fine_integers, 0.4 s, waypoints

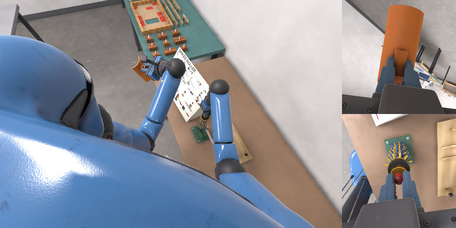R 499 55 1029, 0 0 -100, 76 -65 0, 15. L 470 408 1200, 14 82 -56, -95 -5 -32, 17. Base. Camera 85 33 1746, 39 23 -89, 51 -86 0
49866,5523,102917,-28508,-13167,-44,1488,47005,40798,119999,-17349,13861,5753,1746,0,0,0

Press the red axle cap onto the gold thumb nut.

49889,5431,101876,-28510,-13169,-9,813,47002,40776,120019,-17344,13855,5754,965,-7,-8,-1
